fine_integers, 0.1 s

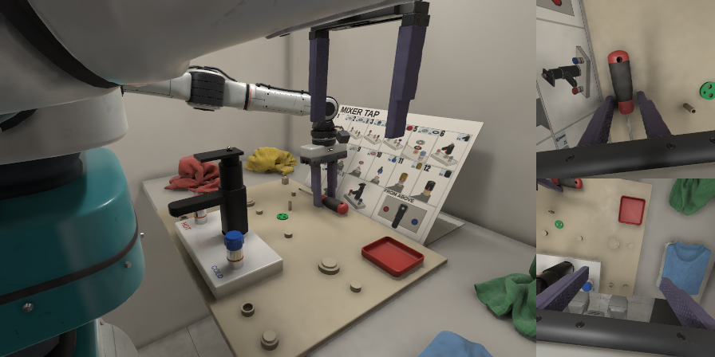R 423 -122 313, 0 0 -100, 0 -100 0, 128. L 636 143 26, 1 -8 -100, -100 1 -1, 42. Base. Camera 117 -397 382, 49 79 -36, 85 -53 -2
42318,-12188,31320,31416,-5,1,12800,63576,14280,2574,21779,-21985,990,4198,0,0,0

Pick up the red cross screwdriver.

42321,-12194,31318,31416,-3,1,12800,63591,14289,2579,21789,-21989,994,198,-17,4,2
